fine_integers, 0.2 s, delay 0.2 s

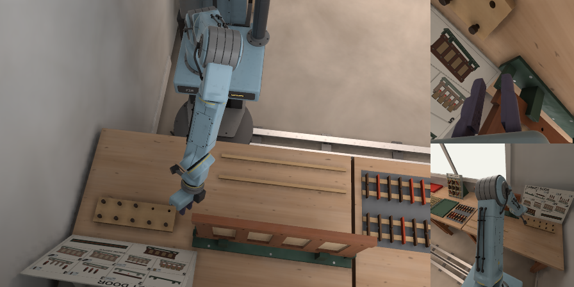R 639 27 104, 46 -14 -88, -73 51 -46, 21. Base. Camera 940 180 1287, -40 -8 -91, -14 99 -2
63909,2678,10386,-13171,24086,-4973,2142,0,0,0

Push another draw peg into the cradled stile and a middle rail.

63634,-7763,9302,-12708,27103,-2299,2142,0,16,-1
